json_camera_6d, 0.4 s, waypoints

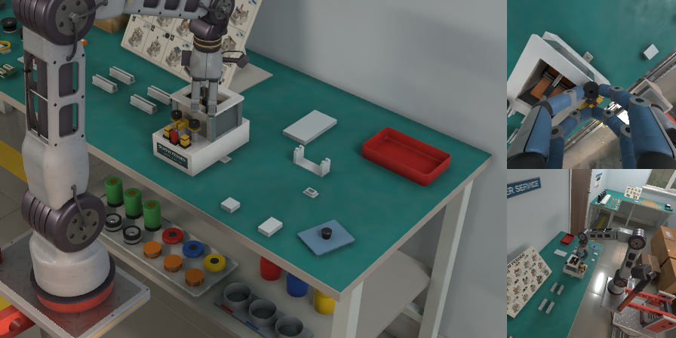R -111 -137 1775, -9 80 59, 3 59 -81, 17, tips 17 -17 147, 18 17 146, -18 5 142, -18 -5 142. Base. Camera 1100, 2 -80 -59
{"arm": {"position": [-0.111, -0.137, 1.775], "rotation": [0.995, 0.056, 0.083, 0.034, 0.591, -0.806], "gripper": 0.017, "thumb": [0.017, -0.017, 0.147], "index": [0.018, 0.017, 0.146], "middle": [-0.018, 0.005, 0.142], "ring": [-0.018, -0.005, 0.142]}, "base": [0.000, 0.000, 0.000]}

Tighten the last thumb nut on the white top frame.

{"arm": {"position": [-0.111, -0.140, 1.776], "rotation": [0.990, 0.141, -0.030, -0.107, 0.585, -0.804], "gripper": 0.002, "thumb": [0.019, 0.016, 0.129], "index": [0.016, -0.025, 0.119], "middle": [-0.018, -0.024, 0.122], "ring": [-0.018, 0.024, 0.122]}, "base": [0.000, 0.000, 0.000]}
